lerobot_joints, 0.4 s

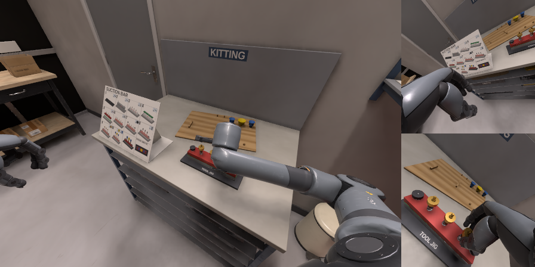R joints 26 58 -37 133 27 -108 94, 504 -241 957, 0 0 -100, 76 -65 0, 24, tips 17 26 124, 25 66 125, 6 66 125, -13 41 58. L joints 75 126 -60 142 105 -51 24, 451 302 1128, 0 0 -100, -96 29 0, 32, tips 17 -22 124, 26 -71 124, 6 -71 124, -13 -40 67. Torso joints 645. Base. Head -17 38. Camera 134 -23 1412, 75 -23 -62, -29 -96 0
{"right_j1.pos": 26.1, "right_j2.pos": 58.4, "right_j3.pos": -36.6, "right_j4.pos": 133.1, "right_j5.pos": 26.7, "right_j6.pos": -108.2, "right_j7.pos": 94.2, "right_grip.pos": 25, "right_thumb_x.pos": 16.6, "right_thumb_y.pos": 25.8, "right_thumb_z.pos": 123.7, "right_index_x.pos": 25.3, "right_index_y.pos": 66.2, "right_index_z.pos": 125.1, "right_middle_x.pos": 5.6, "right_middle_y.pos": 66.1, "right_middle_z.pos": 124.7, "right_ring_x.pos": -13.4, "right_ring_y.pos": 41.0, "right_ring_z.pos": 57.7, "left_j1.pos": 75.2, "left_j2.pos": 126.2, "left_j3.pos": -59.8, "left_j4.pos": 142.4, "left_j5.pos": 105.5, "left_j6.pos": -51.1, "left_j7.pos": 24.4, "left_grip.pos": 34, "left_thumb_x.pos": 16.6, "left_thumb_y.pos": -22.2, "left_thumb_z.pos": 123.6, "left_index_x.pos": 25.7, "left_index_y.pos": -70.8, "left_index_z.pos": 124.3, "left_middle_x.pos": 5.6, "left_middle_y.pos": -71.2, "left_middle_z.pos": 124.1, "left_ring_x.pos": -13.1, "left_ring_y.pos": -40.0, "left_ring_z.pos": 66.7, "t1.pos": 645.0, "forward.pos": 0.0, "left.pos": 0.0, "turn_left.pos": 0.0, "pan.pos": -16.9, "tilt.pos": 38.5}

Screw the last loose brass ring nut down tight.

{"right_j1.pos": 11.0, "right_j2.pos": 74.5, "right_j3.pos": -21.5, "right_j4.pos": 136.9, "right_j5.pos": 44.4, "right_j6.pos": -69.0, "right_j7.pos": 51.3, "right_grip.pos": 35, "right_thumb_x.pos": 16.6, "right_thumb_y.pos": 21.7, "right_thumb_z.pos": 123.8, "right_index_x.pos": 25.4, "right_index_y.pos": 71.3, "right_index_z.pos": 125.1, "right_middle_x.pos": 5.6, "right_middle_y.pos": 71.1, "right_middle_z.pos": 124.7, "right_ring_x.pos": -13.4, "right_ring_y.pos": 40.0, "right_ring_z.pos": 63.7, "left_j1.pos": 75.1, "left_j2.pos": 125.9, "left_j3.pos": -59.8, "left_j4.pos": 142.1, "left_j5.pos": 105.3, "left_j6.pos": -51.1, "left_j7.pos": 24.4, "left_grip.pos": 33, "left_thumb_x.pos": 16.8, "left_thumb_y.pos": -22.0, "left_thumb_z.pos": 123.6, "left_index_x.pos": 26.0, "left_index_y.pos": -70.7, "left_index_z.pos": 124.3, "left_middle_x.pos": 5.6, "left_middle_y.pos": -71.0, "left_middle_z.pos": 124.1, "left_ring_x.pos": -13.2, "left_ring_y.pos": -40.1, "left_ring_z.pos": 65.9, "t1.pos": 645.0, "forward.pos": 0.0, "left.pos": 0.0, "turn_left.pos": 0.0, "pan.pos": -16.9, "tilt.pos": 38.5}
